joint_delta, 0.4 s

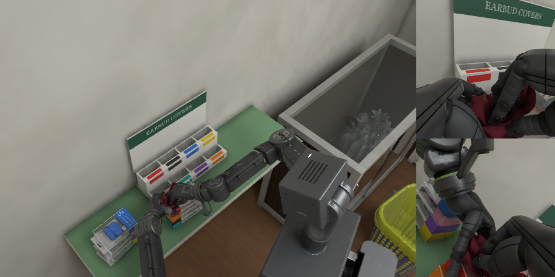R joints 53 49 -81 118 3 -52 76, 527 -101 991, 36 15 -92, 88 26 39, 0, tips 17 34 105, 18 46 107, 4 43 106, -9 34 100, -23 40 92. L joints 47 15 -62 74 76 -37 26, 548 -103 967, -29 -68 -67, -91 40 -1, 81, tips 14 10 103, 20 -89 104, 3 -87 105, -10 -88 102, -22 -79 90. Torso joints 833. Base. Camera 93 479 2207, 30 -57 -76, -87 -49 3

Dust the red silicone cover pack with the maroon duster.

R461664502579466590535500t503541472i497471484m500487492r500499499 L500496499493503498497489t499472504i498516504m500510501r500503501l499497499 B500500500
